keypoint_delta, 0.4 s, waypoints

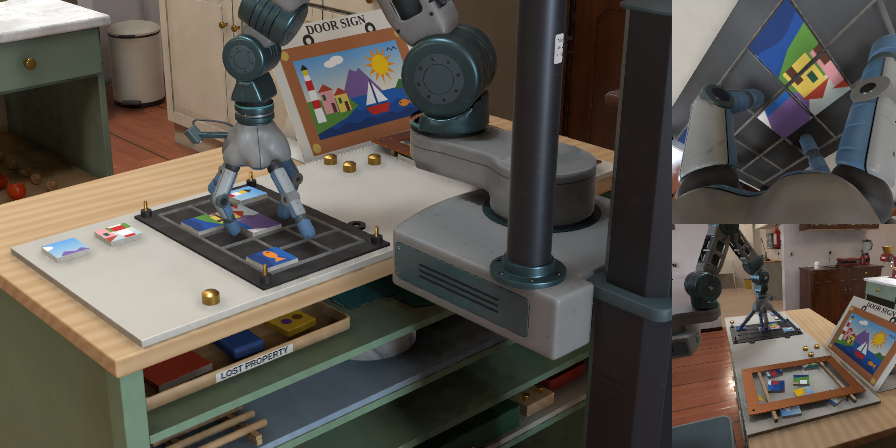R -132 655 1614, 0 100 1, 76 0 65, 76, tips 0 -48 157, 122 0 140, 0 47 157, -123 0 139. Base. Camera 1493, -1 38 92, 100 2 0

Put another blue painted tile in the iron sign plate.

R469466499510500504493500491t500505500i501500499m500497500r499500500 B500500500
